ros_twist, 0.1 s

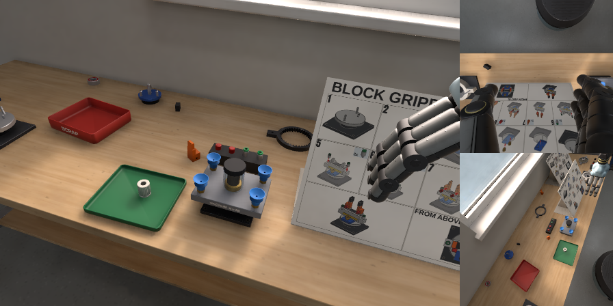R 611 -303 232, 0 0 -100, 6 100 0, 152, tips 0 -89 176, 30 87 179, 0 87 179, -30 87 179. Camera 283 -93 473, 77 19 -61, 29 -96 6

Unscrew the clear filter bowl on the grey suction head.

twist: {linear: {x: 0.021, y: 0.074, z: -0.002}, angular: {x: 0.00, y: 0.00, z: -1.44}}
gripper: {position: 0.134}
thumb: {thumb_x: 0.000, thumb_y: 0.036, thumb_z: 0.003}
index: {index_x: 0.000, index_y: -0.038, index_z: 0.003}
middle: {middle_x: 0.000, middle_y: -0.038, middle_z: 0.003}
ring: {ring_x: 0.000, ring_y: -0.038, ring_z: 0.002}
